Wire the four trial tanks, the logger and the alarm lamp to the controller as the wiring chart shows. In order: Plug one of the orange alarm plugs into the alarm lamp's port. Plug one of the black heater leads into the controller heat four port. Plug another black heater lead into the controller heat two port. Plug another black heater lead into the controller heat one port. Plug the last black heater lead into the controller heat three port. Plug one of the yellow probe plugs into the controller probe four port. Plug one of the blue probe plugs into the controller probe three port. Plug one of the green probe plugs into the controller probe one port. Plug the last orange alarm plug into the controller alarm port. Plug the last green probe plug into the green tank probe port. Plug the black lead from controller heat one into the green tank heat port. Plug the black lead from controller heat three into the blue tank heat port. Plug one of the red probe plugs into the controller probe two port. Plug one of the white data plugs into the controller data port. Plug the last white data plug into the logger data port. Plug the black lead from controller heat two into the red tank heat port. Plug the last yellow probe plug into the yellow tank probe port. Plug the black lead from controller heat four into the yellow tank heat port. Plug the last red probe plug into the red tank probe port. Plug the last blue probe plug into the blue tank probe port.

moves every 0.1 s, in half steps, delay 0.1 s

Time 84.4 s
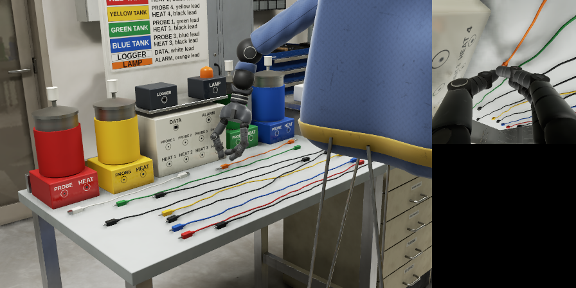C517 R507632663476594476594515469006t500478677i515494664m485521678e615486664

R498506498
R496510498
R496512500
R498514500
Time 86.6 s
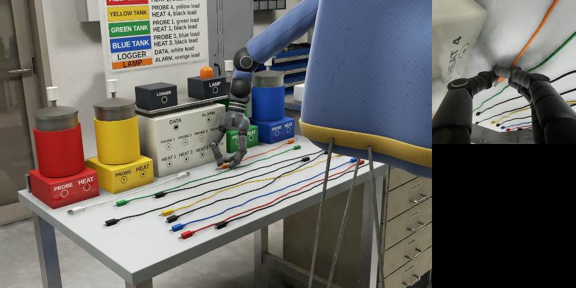C517 R506639664479594472594512469006t500478676i515493664m485521678e610491663

hold
Rt500497501m500504501
R504508496500502498500t500496502m500502502
Rt500495502m500500502
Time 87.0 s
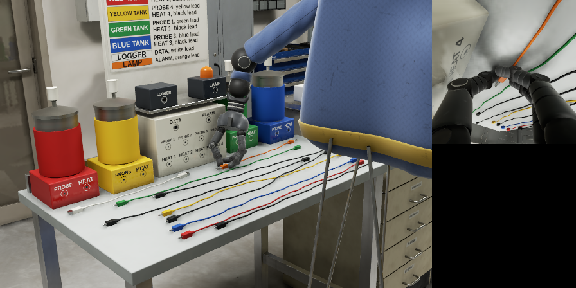C517 R505639664479594472594511469006t500480676i515493664m485523678e608491663

R502506496500500498500t500494503m500498502
R502508498t500508501m500493501
Rt500511500m500484494
Rm500486494
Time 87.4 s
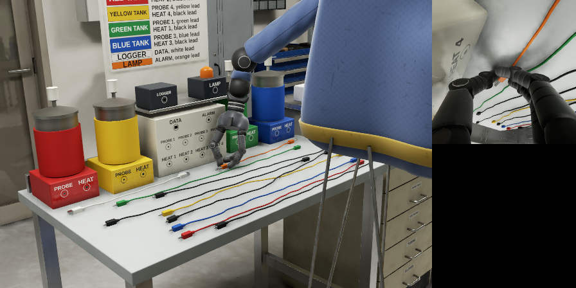C517 R505639664479593471594511469002t500481677i515493664m485518679e608491663

R506510494t500508499m500490495
Rm500493497
Rm500492496
Rm500491496
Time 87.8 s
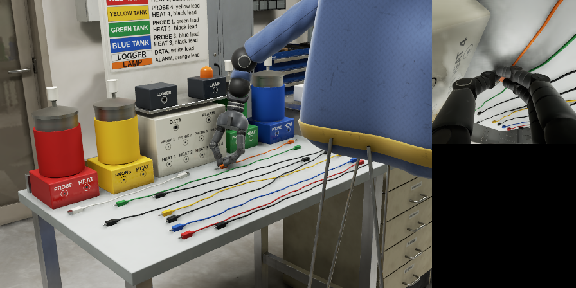C517 R505639665478593472594512469000t500483678i515495665m485508674e608491663

Rm500491495
Rm500490495
Rm500490495
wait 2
Rt500488500m500510502
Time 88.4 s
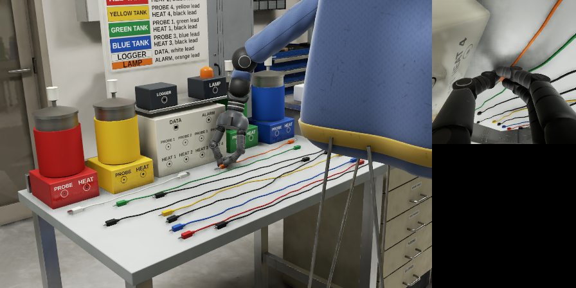C517 R505639665478593472594512468000t500483678i515494664m485507674e609491663

Rt500491498
Rt500492497
Rt500489499m500511502
Rt500484502
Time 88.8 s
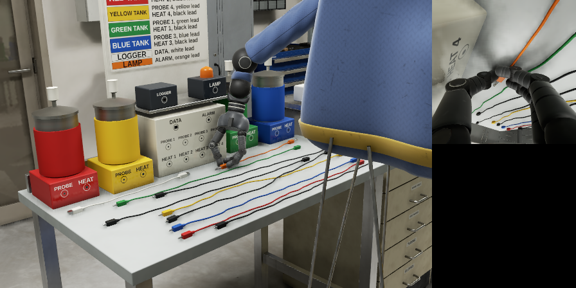C517 R506640664479594471594512469004t500478674i515493664m485516675e609491663

Rt500481505m500505501
Rt500490505
Rt500502504m500502501
Rt500506504m500500501
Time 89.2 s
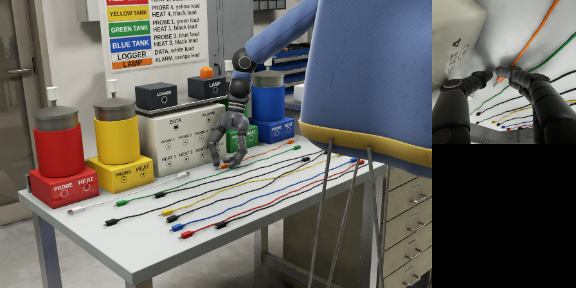C517 R506640664479594472594512468019t500466677i515493664m485522677e608491663

Rt500507503m500499500
Rt500511501
Rt500514498
Rt500515495
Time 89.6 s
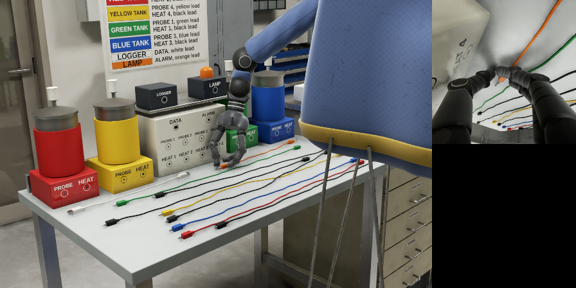C517 R505639665478594472594513468013t500471681i515493664m485521677e609491663

R506508492500502496500t500509495
R506504494504504498500t500502496
R504496496504506502500t500495497
R502492498504506502500t500490498
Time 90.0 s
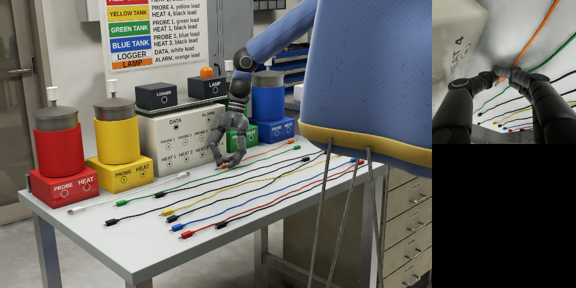C517 R505639664477594474593514467006t500479676i515493664m485521677e610491663

R500490496t500493501
Rt500499502m500499501
R500496496502500500500t500503502
Rt500504501
